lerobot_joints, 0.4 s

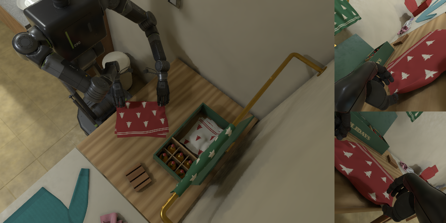R joints 65 -14 -136 96 42 -115 159, 285 -10 802, 27 -27 -93, 81 -45 37, 28, tips 15 25 124, 21 69 125, 4 68 125, -12 69 122, -28 71 109. L joints 13 41 -39 92 75 -24 -42, 449 158 800, 27 -27 -92, -63 68 -38, 28, tips 15 -25 124, 21 -68 125, 4 -69 125, -13 -69 122, -28 -71 109. Torso joints 381. Base. Camera 844 -342 2052, -23 35 -91, 75 66 7
{"right_j1.pos": 64.7, "right_j2.pos": -14.3, "right_j3.pos": -135.6, "right_j4.pos": 95.8, "right_j5.pos": 41.7, "right_j6.pos": -115.2, "right_j7.pos": 159.2, "right_grip.pos": 30, "right_thumb_x.pos": 14.9, "right_thumb_y.pos": 25.0, "right_thumb_z.pos": 124.2, "right_index_x.pos": 20.8, "right_index_y.pos": 68.5, "right_index_z.pos": 125.1, "right_middle_x.pos": 4.1, "right_middle_y.pos": 68.3, "right_middle_z.pos": 124.9, "right_ring_x.pos": -12.1, "right_ring_y.pos": 68.5, "right_ring_z.pos": 121.5, "right_little_x.pos": -27.8, "right_little_y.pos": 71.0, "right_little_z.pos": 109.3, "left_j1.pos": 12.7, "left_j2.pos": 40.9, "left_j3.pos": -38.6, "left_j4.pos": 92.4, "left_j5.pos": 75.1, "left_j6.pos": -24.1, "left_j7.pos": -41.7, "left_grip.pos": 30, "left_thumb_x.pos": 14.8, "left_thumb_y.pos": -25.0, "left_thumb_z.pos": 124.2, "left_index_x.pos": 21.0, "left_index_y.pos": -68.3, "left_index_z.pos": 125.2, "left_middle_x.pos": 4.3, "left_middle_y.pos": -68.7, "left_middle_z.pos": 125.3, "left_ring_x.pos": -12.6, "left_ring_y.pos": -68.6, "left_ring_z.pos": 121.6, "left_little_x.pos": -27.6, "left_little_y.pos": -71.0, "left_little_z.pos": 109.2, "t1.pos": 380.9, "forward.pos": 0.0, "left.pos": 0.0, "turn_left.pos": 0.0}

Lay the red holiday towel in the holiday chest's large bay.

{"right_j1.pos": 72.6, "right_j2.pos": -3.7, "right_j3.pos": -131.3, "right_j4.pos": 110.5, "right_j5.pos": 33.5, "right_j6.pos": -112.9, "right_j7.pos": 150.4, "right_grip.pos": 36, "right_thumb_x.pos": 14.9, "right_thumb_y.pos": 22.0, "right_thumb_z.pos": 124.2, "right_index_x.pos": 20.8, "right_index_y.pos": 71.7, "right_index_z.pos": 125.1, "right_middle_x.pos": 4.1, "right_middle_y.pos": 71.7, "right_middle_z.pos": 124.9, "right_ring_x.pos": -12.1, "right_ring_y.pos": 72.2, "right_ring_z.pos": 121.5, "right_little_x.pos": -27.9, "right_little_y.pos": 74.2, "right_little_z.pos": 109.3, "left_j1.pos": 8.9, "left_j2.pos": 38.4, "left_j3.pos": -30.4, "left_j4.pos": 104.7, "left_j5.pos": 46.3, "left_j6.pos": -36.6, "left_j7.pos": -11.7, "left_grip.pos": 36, "left_thumb_x.pos": 14.8, "left_thumb_y.pos": -21.9, "left_thumb_z.pos": 124.2, "left_index_x.pos": 21.0, "left_index_y.pos": -70.1, "left_index_z.pos": 125.2, "left_middle_x.pos": 4.3, "left_middle_y.pos": -71.9, "left_middle_z.pos": 125.3, "left_ring_x.pos": -12.6, "left_ring_y.pos": -72.3, "left_ring_z.pos": 121.6, "left_little_x.pos": -27.6, "left_little_y.pos": -74.1, "left_little_z.pos": 109.2, "t1.pos": 381.9, "forward.pos": -0.1, "left.pos": -0.1, "turn_left.pos": 0.0}
